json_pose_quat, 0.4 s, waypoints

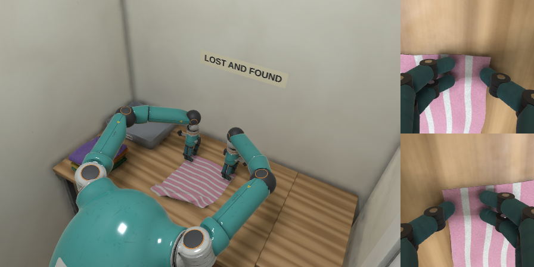R 615 -70 818, 0 0 -100, -100 3 0, 28, tips 0 -23 146, 12 22 147, -12 22 147. L 611 148 818, 0 0 -100, 100 6 0, 28, tips 0 23 146, 12 -22 147, -12 -22 147. Base. Camera -332 -502 1885, 65 42 -63, 57 -82 4
{"right": {"position": [0.615, -0.070, 0.818], "rotation": [0.001, 0.697, -0.717, -0.001], "gripper": 0.028, "thumb": [0.000, -0.023, 0.146], "index": [0.012, 0.022, 0.147], "middle": [-0.012, 0.022, 0.147]}, "left": {"position": [0.611, 0.148, 0.818], "rotation": [0.002, 0.686, 0.728, -0.001], "gripper": 0.028, "thumb": [0.000, 0.023, 0.146], "index": [0.012, -0.022, 0.147], "middle": [-0.012, -0.022, 0.147]}, "base": [0.000, 0.000, 0.000]}

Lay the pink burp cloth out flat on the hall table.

{"right": {"position": [0.615, -0.070, 0.813], "middle": [-0.012, 0.021, 0.147]}, "left": {"position": [0.611, 0.147, 0.814], "thumb": [0.000, 0.022, 0.145]}}
